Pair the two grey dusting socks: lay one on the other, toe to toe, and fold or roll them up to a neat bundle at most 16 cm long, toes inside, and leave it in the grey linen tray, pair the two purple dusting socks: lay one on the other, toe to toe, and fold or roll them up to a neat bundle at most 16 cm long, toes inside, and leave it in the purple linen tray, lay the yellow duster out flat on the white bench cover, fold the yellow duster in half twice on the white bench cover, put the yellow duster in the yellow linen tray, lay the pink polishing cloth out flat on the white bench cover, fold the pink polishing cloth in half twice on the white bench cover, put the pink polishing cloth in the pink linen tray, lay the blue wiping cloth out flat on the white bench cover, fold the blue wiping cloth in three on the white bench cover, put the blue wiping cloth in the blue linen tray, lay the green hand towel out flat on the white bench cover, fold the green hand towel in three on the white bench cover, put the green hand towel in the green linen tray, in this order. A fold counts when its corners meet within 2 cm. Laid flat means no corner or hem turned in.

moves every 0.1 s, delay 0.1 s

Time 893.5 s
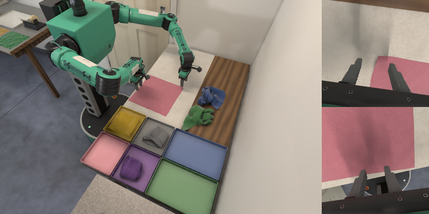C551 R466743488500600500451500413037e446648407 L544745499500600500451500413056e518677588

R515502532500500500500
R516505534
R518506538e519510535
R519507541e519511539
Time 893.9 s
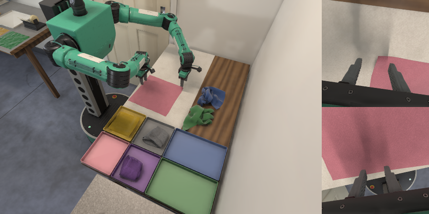C551 R475744505500600500451500413037e456652424 L544745499500600500451500413056e518677588

R520506542e517512540
R520506541e515513539 Le500500496
R517507537e512514537
R515505531e508510531 Le500499498
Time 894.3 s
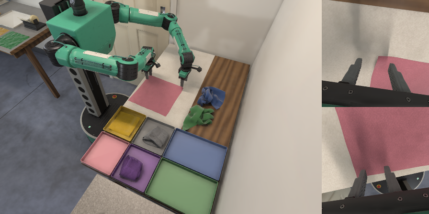C551 R483747522499600500451499413037e463657441 L544745499500600500451500413056e518677588

R508503519
R503499507
hold
hold
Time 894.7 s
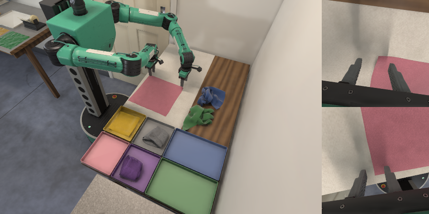C551 R487748529500600500451500413037e464659446 L544745499500600500451500413056e518676587

R498502499 L497502499500500500492
R497505500500500500504 L494506499500500500485
R497508499499500500500 L490510499
R497509499499501500497 L489513499499501500497
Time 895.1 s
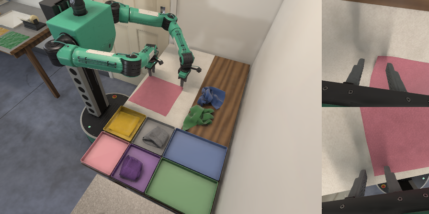C551 R486749529500600500451500413041e464659446 L543746499500600500451500413041e518677587

R497510500 L490515498
R497509500 L491515498
R498508499 L493513498
R498506499499500500494 L495509498500500500494
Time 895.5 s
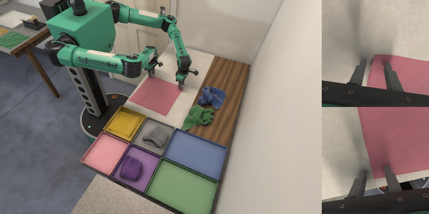C551 R486754529500600499450499413038e464662447 L540752498500600499451499413038e517681587

R498503499 L497505498
R498502499500500500494 L498502498499500500494
R497502497 L497501497
R497502497500500500492 L497501497500500501493
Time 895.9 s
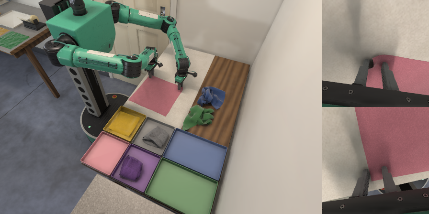C551 R485755528499600498450498413026e464663447 L539755497500600498450498413026e517682587

R496502496 L496501495500500501500
R496502496500500500493 L497501496500500500495
R496502495 L496501495499500500500
R497502495499500501492 L496501495499500500495
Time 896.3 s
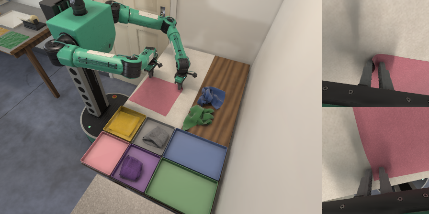C551 R485755528499600498451498413015e464662446 L538755496499600498451497413013e517682586

R497502494498500501492 L496501495499500501500
R497503494 L496501496
hold
hold
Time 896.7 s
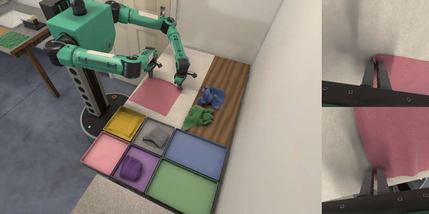C551 R484755526499600497451496413008e464662446 L537755495498600496451496413008e516683586

hold
hold
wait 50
R498498497 L498497499
R498493497501500500500 L498492498501500500500
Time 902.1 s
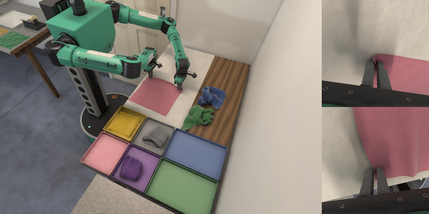C551 R484754526499600496451496413006e464662445 L537754494498600496451496413007e517683585

R498488497502500499500 L498486498502500499495
R498485498502500499495e499490494 L498483498502500498500
R498485499502500499500 L498485499
R498488499 L499488499501500499500e502491495
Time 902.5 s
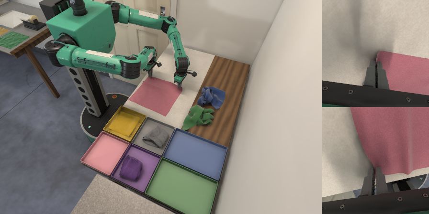C551 R484750525500600499451499413000e463659443 L537749494500600499451499413002e517681585

R498493499 L499493499e502494495
R498497499
hold
hold
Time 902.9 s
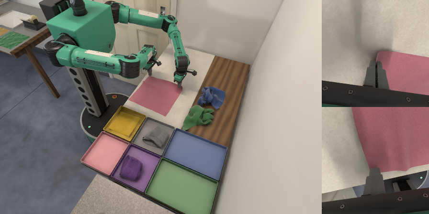C551 R483747525500600500451500413000e463657441 L537747493500600499451499413002e518678584

hold
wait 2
L499499500501500500500
L499499499
hold
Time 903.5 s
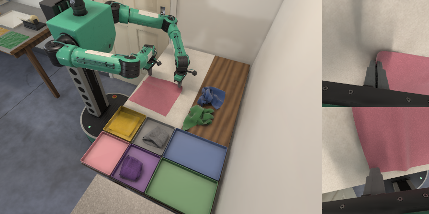C551 R483748525500600500451500413000e463657441 L537747494500600500451500413002e518678584

hold
hold
R501502500500500499518
R502505501500499500536
R503508501
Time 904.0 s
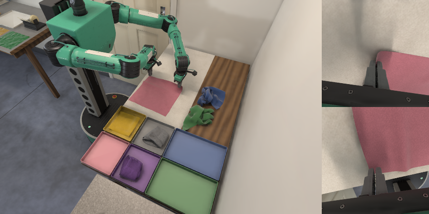C551 R484748525500600500451500413014e463658442 L537747493500600500451500413002e518678583

R503509501499499500518
R503510501
R502510502500499500500
R501510501500499500500
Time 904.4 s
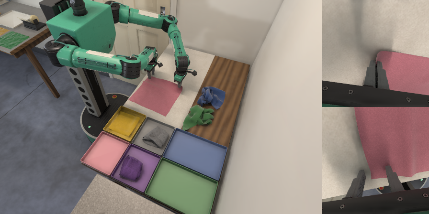C551 R485753526500600499452499412043e463660444 L537747493500600500451500413002e518678583

R500508500500499500494
R499504498
R499502497500500500492
R498503497
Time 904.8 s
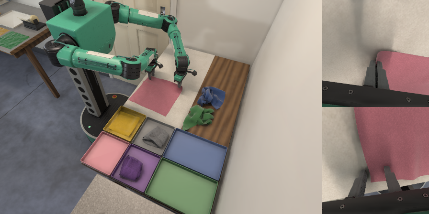C551 R485755525499600498453498412031e463662444 L536747493500600500451500413002e518678583

R498503497500500500493
R497502496
R497502496500500499492
R496502495
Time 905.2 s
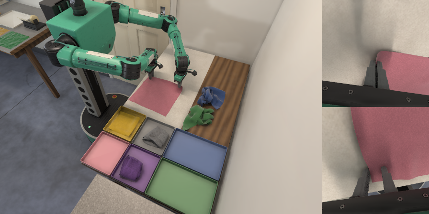C551 R485755525499600498453498412020e463662444 L537747493500600500451500413002e518678583

R496502495499500500500
R497503496499500501490
R498502497499500500490
R498503498500500500507
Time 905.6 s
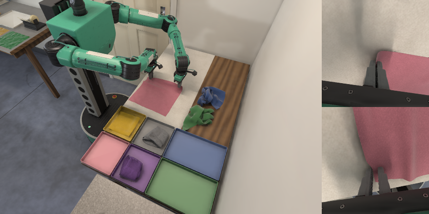C551 R485755524499600498453497412011e463662443 L537747493500600500451500413002e518678583

hold
hold
hold
hold
R497498497501498500512
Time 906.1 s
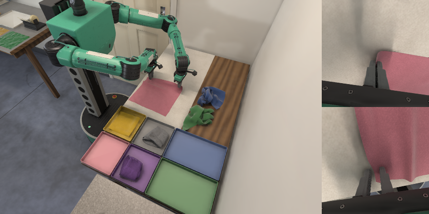C551 R485755524499600498453498412018e463662443 L537747493500600500451500413002e518678583

R496494496501497499519e499494495
R496494497501498499500
R496496498501499499508 L499499500
hold
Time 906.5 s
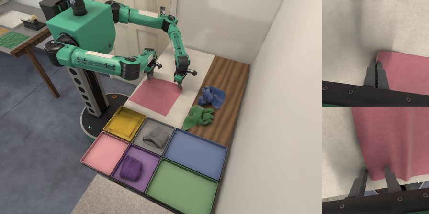C551 R483753523500600499456499410045e463660441 L537747493500600500451500413002e518678583

R498500499
R498503499
R498507499
hold
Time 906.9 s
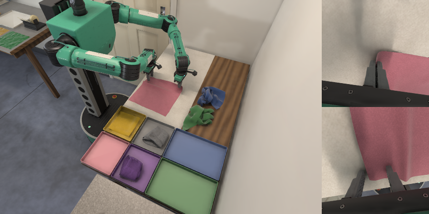C551 R483754522500600500456500410045e463661440 L537747493500600500451500413002e518678583

R499502500500500500494
R498502499
R498502499501500500492
R497502498
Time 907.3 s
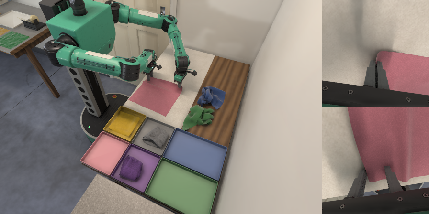C551 R483755522500600499456499410032e462661440 L537747493500600500451500413002e518678583

R497502497501500499494
R497502497
R497502497
hold
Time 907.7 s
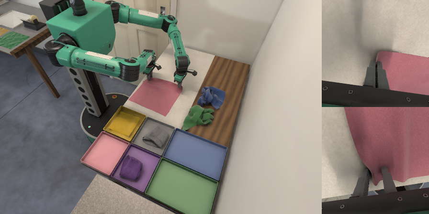C551 R483755521500600500456500410026e462661439 L537747493500600500451500413002e518678583

hold
hold
R497502496500500500495
R496502495500500500490
R497502494
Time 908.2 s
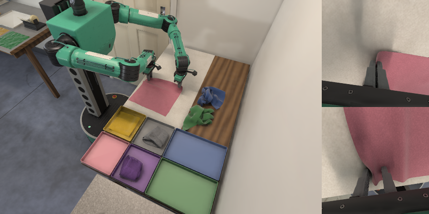C551 R482755521500600500456500410026e462661439 L537747493500600500451500413002e518678583

R497502495500500500490
R497502495
R498502497500500500492
R497502496500500500492
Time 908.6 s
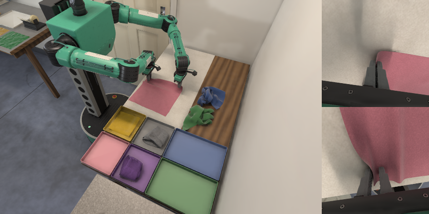C551 R481755519500600500456500410015e462661437 L537747493500600500451500413002e518678583

R497502496
R497499496
R498495497
R499489498500500499495
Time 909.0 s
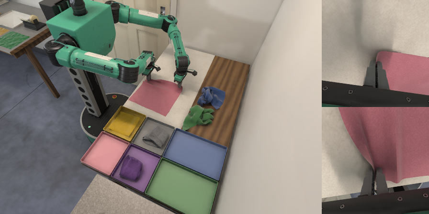C551 R481755518500600500456500410004e461661436 L537747493500600500451500413002e518678583

R499485499e500489499
R499486500
R499489500
R499494500
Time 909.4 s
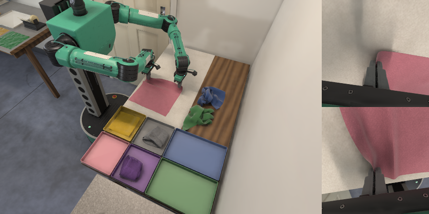C551 R481750518501600500456500410002e461657435 L537747493500600500451500413002e518678583

R499497499
hold
hold
hold
R498493501500501500500 L498492498
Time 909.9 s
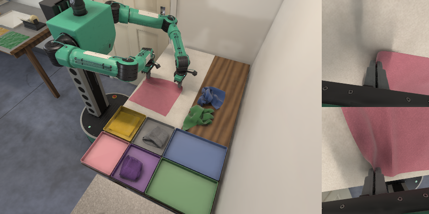C551 R481748518501600500456500410002e461656435 L537747493500600500451500413002e518678583

R498486502 L497485497
R497481501500501500500 L496479495
R496480499500502500500 L495477495500499500500
R496478496 L494475492
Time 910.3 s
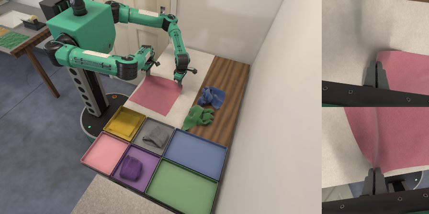C551 R480743518500600500455500411002e461654434 L536741492500600500451500413002e518676583

R496476494500502500500 L493474489500499500500
R493475489e494483488 L490474484
R490476484e491482482 L487474480
R487478479e488484477 L485477476
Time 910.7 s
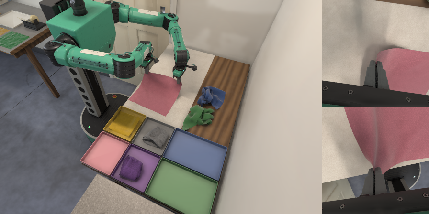C551 R478733515501600500453500412002e459648431 L533731487500600500452500412002e519672580

R485480474e485487472 L483480472e500490472
R484483471502500499500e481490466 L483484469503500498500
R484487471505500498500e477494461 L483488468505499497500
R484494472506500497500 L482494467506500496500
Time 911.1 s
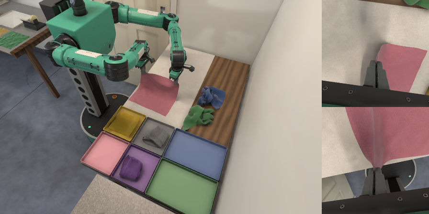C551 R472725503502600504453504412002e450640415 L526723473502600504452504412002e519667564

R484500472506500497500 L482498468506500496500
R484504474507500496500 L483502471507500496500
R484506476508500496500 L485505474507500496500
R485508479507500496500 L486507478507500496500
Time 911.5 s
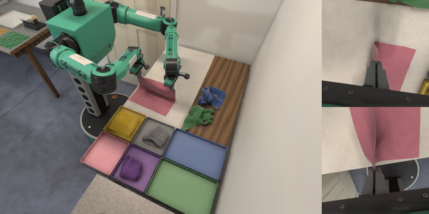C551 R467726493507599512453514413002e442642403 L520723462506599512453514413002e516665551

R487509482506500497500 L488507481506500496500
R490508485506500497500e474510477 L490507484506500496500
R493507488505500497500 L492507487505500497500
R496504493 L495504492
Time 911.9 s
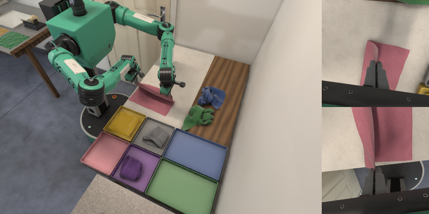C551 R462729485512597521454524415002e430647391 L515727454511597521454524415002e510666537

hold
hold
hold
hold
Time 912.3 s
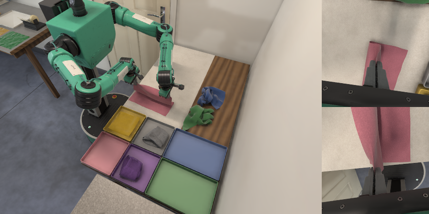C551 R461730484512597523454526415002e427648388 L515728453512597523454526415002e508667533

R499499500
hold
L499499502
hold
